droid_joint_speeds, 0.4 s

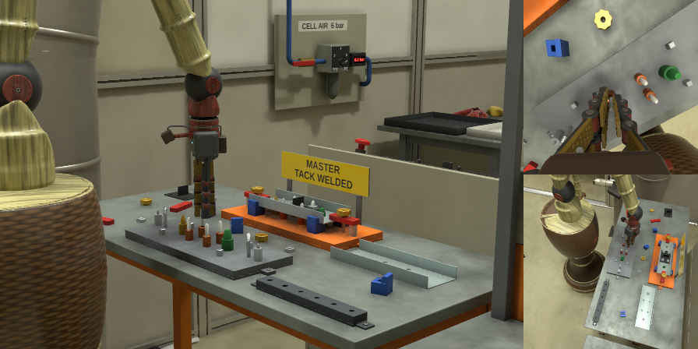R joints -7 6 42 108 1 24 24, 456 55 78, 0 0 -100, -29 -96 0, 7. Torso joints 288. Base. Camera -264 -1592 530, 45 87 -20, 89 -46 0

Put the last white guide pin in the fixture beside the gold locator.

[0.01, 0.04, 0.02, -0.02, 0.00, -0.04, -0.01, 0.95, 0.000, 0.000, 0.000, 0.000]
